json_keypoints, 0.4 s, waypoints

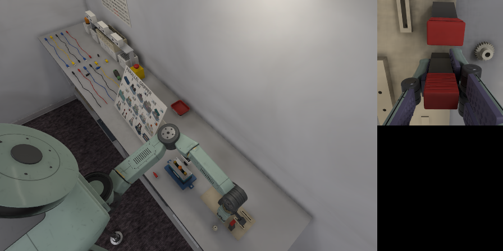R 558 -386 46, -1 0 -100, -99 12 1, 21. Base. Camera 235 -414 1094, 46 38 -81, 67 -74 3
{"arm": {"points": [558.3, -386.2, 166.5, 578.1, -388.3, 46.3, 537.0, -383.2, 46.6]}, "base": [0.0, 0.0, 0.000]}

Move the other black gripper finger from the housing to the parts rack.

{"arm": {"points": [558.3, -385.9, 153.9, 567.6, -387.0, 33.9, 547.8, -384.5, 34.0]}}
